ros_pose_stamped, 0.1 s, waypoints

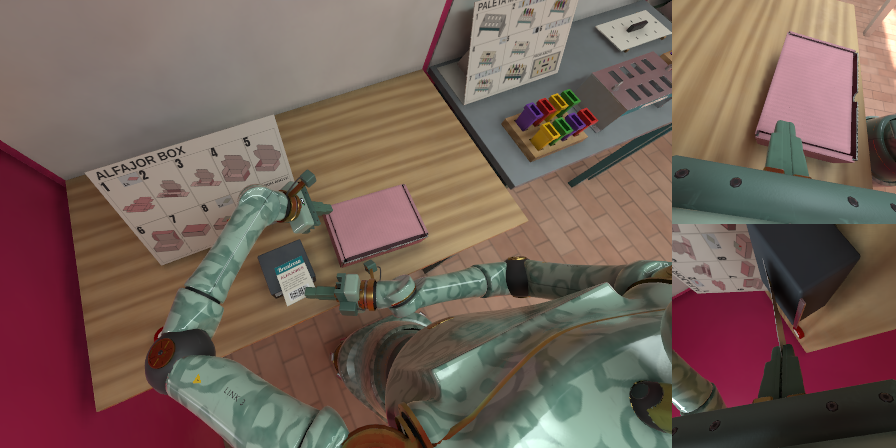R 322 231 920, 43 85 -29, -37 -13 -92, 0. L 495 120 946, 1 -70 -71, -100 1 -2, 0. Base. Camera 212 239 1636, 32 -17 -93, -39 -92 3
right_pose: {position: {x: 0.3222, y: 0.2308, z: 0.9198}, orientation: {x: -0.749, y: 0.292, z: -0.059, w: 0.591}}
right_gripper: {position: 0.0003}
left_pose: {position: {x: 0.4955, y: 0.1203, z: 0.9457}, orientation: {x: 0.647, y: -0.662, z: 0.273, w: 0.261}}
left_gripper: {position: 0.0000}
base: {forward: 0.0000, left: 0.0000, turn_left: 0.000}

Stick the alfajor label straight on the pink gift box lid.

right_pose: {position: {x: 0.3135, y: 0.2108, z: 0.9532}, orientation: {x: -0.750, y: 0.292, z: -0.059, w: 0.591}}
right_gripper: {position: 0.0000}
left_pose: {position: {x: 0.4949, y: 0.1195, z: 0.9458}, orientation: {x: 0.649, y: -0.661, z: 0.272, w: 0.259}}
left_gripper: {position: 0.0002}
base: {forward: 0.0001, left: -0.0002, turn_left: 0.000}
